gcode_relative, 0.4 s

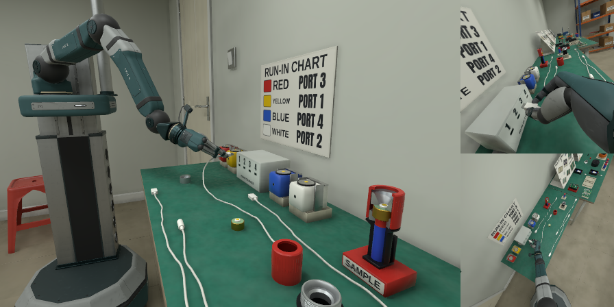R 546 561 899, 4 86 -51, 100 -5 -1, 5, tips 18 32 124, 16 58 125, 7 45 62. Base. Camera 1272 363 1060, -94 28 -21, 29 96 -1

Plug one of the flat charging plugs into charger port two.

G91 G1 X2.1 Y-1.9 Z-28.3 A-0.3 B0.0 C-0.2 S0.0
